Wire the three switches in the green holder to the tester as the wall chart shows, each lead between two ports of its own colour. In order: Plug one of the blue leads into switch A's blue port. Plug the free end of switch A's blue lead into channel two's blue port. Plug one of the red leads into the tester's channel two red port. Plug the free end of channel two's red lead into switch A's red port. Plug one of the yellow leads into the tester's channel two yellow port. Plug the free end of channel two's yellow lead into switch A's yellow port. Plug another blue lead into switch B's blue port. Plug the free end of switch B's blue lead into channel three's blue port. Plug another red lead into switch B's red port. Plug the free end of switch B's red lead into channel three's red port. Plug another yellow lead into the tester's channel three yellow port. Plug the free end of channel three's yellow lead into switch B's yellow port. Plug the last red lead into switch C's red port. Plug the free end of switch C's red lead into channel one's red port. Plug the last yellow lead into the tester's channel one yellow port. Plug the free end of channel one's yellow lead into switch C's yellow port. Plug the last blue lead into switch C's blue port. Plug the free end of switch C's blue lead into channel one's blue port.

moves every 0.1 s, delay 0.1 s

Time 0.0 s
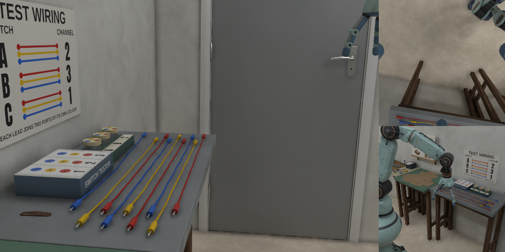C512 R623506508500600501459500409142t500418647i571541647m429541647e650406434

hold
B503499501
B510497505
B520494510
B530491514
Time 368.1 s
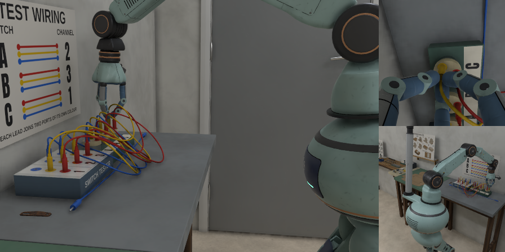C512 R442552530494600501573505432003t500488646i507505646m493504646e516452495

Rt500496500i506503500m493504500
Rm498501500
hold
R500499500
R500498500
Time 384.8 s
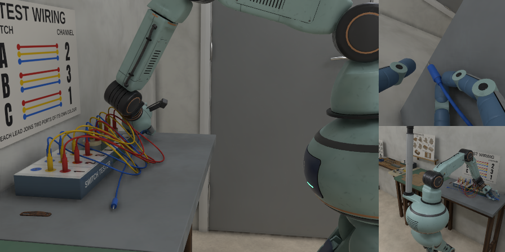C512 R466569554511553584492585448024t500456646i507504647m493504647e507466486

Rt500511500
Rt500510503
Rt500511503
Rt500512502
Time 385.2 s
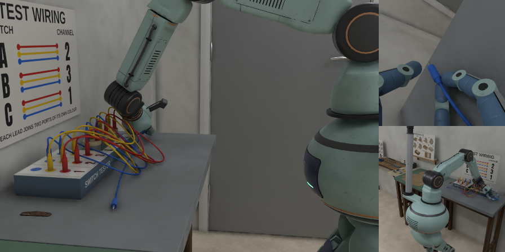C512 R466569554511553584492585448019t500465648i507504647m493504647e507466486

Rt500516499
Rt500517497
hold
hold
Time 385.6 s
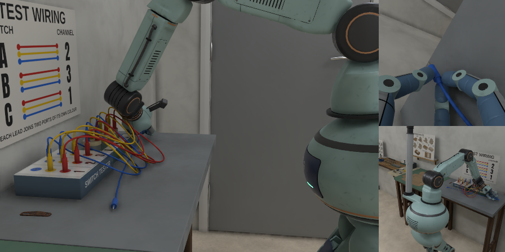C512 R466569554511553584492585448007t500482648i507504647m493504647e507466486

Rt500506498m501499500
Rt500508498i498499500m501498500
Rt500508497i498498499m502497499
Rt500506498i497498499m503496498
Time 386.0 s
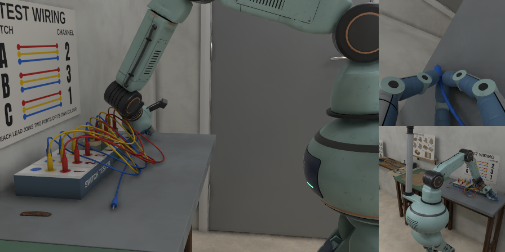C512 R466569554511553584492585448004t500488646i508505647m492505647e507466486

Rt500503499i497497498m504495497
Rt500500499i496496497m505494496
hold
hold
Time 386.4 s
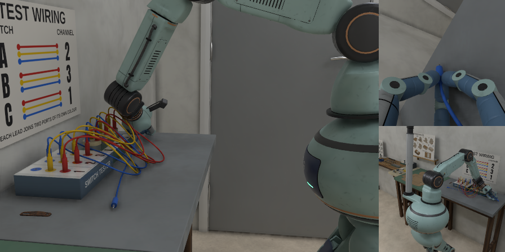C512 R466569554511553584492585448003t500488646i507504647m492504647e507466486

R500498500t500501500i499500500m502500500
R500496500t500504498i494498497m506498497
Rt500507497i491496495m509496495
hold
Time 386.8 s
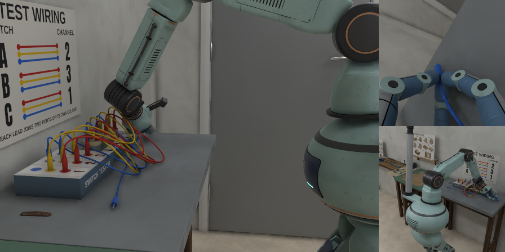C512 R466568554511553584492585448002t500487646i506503646m493504647e507465486

hold
R500488501497498499500
R500474501493497499500m508495495
R501460500489495499500t500507498i491495495m509495495
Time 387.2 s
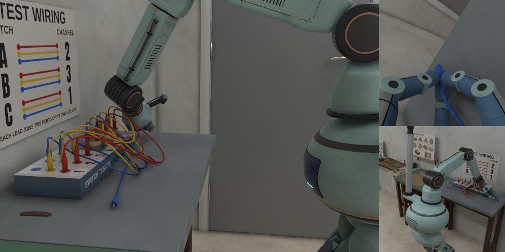C512 R465565554510555583494583445001t500488646i506503646m494504646e508463486

R501451498485492499500t500507497i490495494m510494494
R497444494479490498500t500508496i489494493m511494493
R493440489475488497500t500508496m512493493
R488441483472487498500i489493493
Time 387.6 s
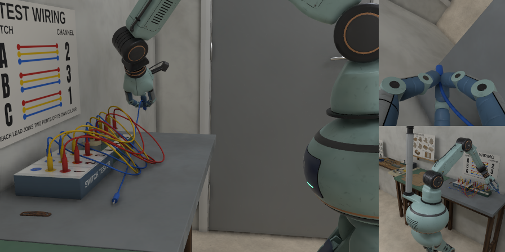C512 R465544552502574567504567426001t500489646i506504646m494504646e520441486

R483450478471486498500
R474462470471486498500
R466476462471486498500
R460499457473486498500
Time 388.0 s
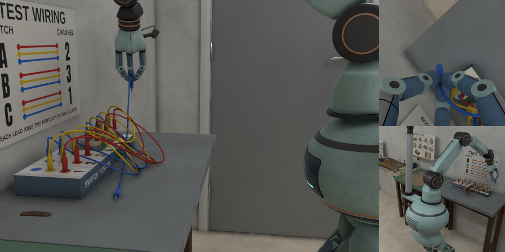C512 R456524540495595532522532408000t500489646i506504646m495504646e531429487

R461521459477488498500
R473537470484492499500
R488542485491496500500
R497536494
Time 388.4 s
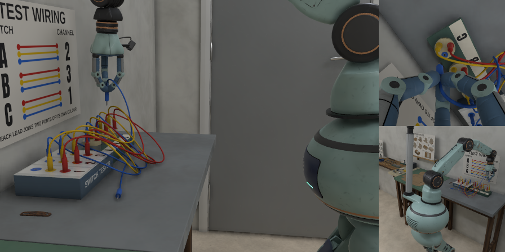C512 R443532526494600505536507407000t500489646i506504646m495504646e522440490

R499526498
R500514499
R500505500
hold
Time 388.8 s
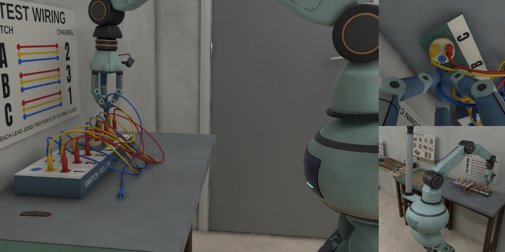C512 R442544524494600501537503407000t500489646i506504646m495504646e518446491

hold
hold
R501504499
R503509498
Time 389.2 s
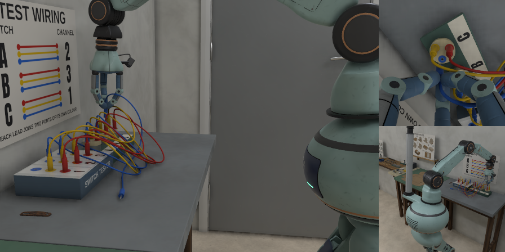C512 R442544524494600501537504407000t500489646i506504646m495504646e518446491

R503510498
R501508499
R500504500
hold
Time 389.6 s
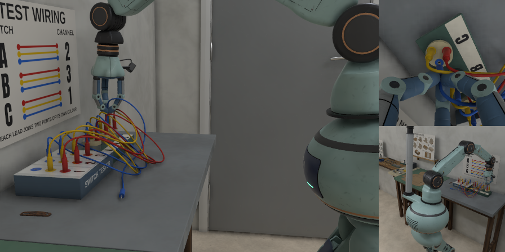C512 R443547523494600501537503407000t500489646i506504646m495504646e518446491

hold
hold
R499501500
R498503500
